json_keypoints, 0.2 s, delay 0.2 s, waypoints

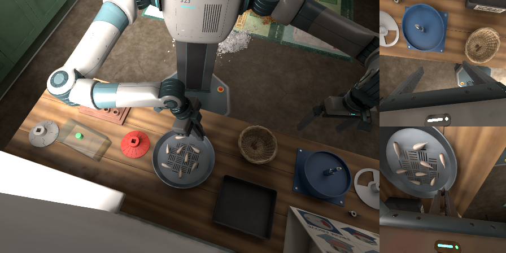R 537 24 69, 13 39 -91, -95 31 0, 12. L 520 433 158, 0 0 -100, 0 -100 0, 128. Base. Camera 847 -25 851, -40 1 -91, -4 100 2
{"right": {"points": [522.4, -22.8, 178.9, 552.5, 18.9, 69.4, 522.4, 28.8, 69.4]}, "left": {"points": [520.6, 432.7, 278.1, 520.3, 358.5, 158.2, 520.3, 506.5, 158.0]}, "base": [0.0, 0.0, 0.000]}

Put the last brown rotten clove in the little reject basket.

{"right": {"points": [531.2, 91.8, 200.4, 568.2, 123.3, 89.7, 543.8, 138.5, 89.6]}, "left": {"points": [520.8, 432.8, 278.3, 520.7, 358.7, 158.4, 520.7, 506.7, 158.3]}, "base": [0.2, 0.7, -0.001]}
